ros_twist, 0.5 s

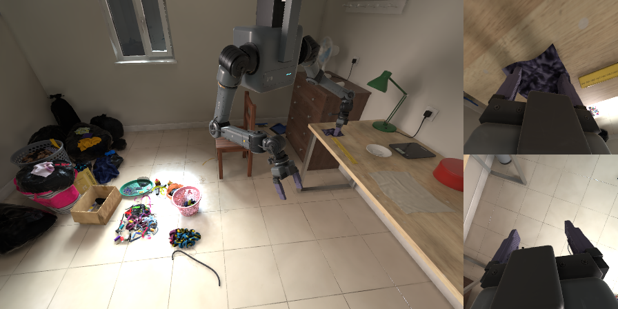R 446 -249 983, 57 0 -82, 0 -100 0, 94. L 161 677 813, 0 0 -100, 29 -96 0, 76. Base. Camera 764 -789 1607, -65 47 -60, 59 81 0

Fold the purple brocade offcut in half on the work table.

right_twist: {linear: {x: 0.000, y: 0.000, z: 0.000}, angular: {x: 0.00, y: 0.00, z: 0.00}}
right_gripper: {position: 0.094}
left_twist: {linear: {x: -0.002, y: 0.007, z: 0.000}, angular: {x: 0.00, y: 0.00, z: 0.00}}
left_gripper: {position: 0.087}
cmd_vel: {linear: {x: 0.000, y: 0.000}, angular: {z: 0.000}}
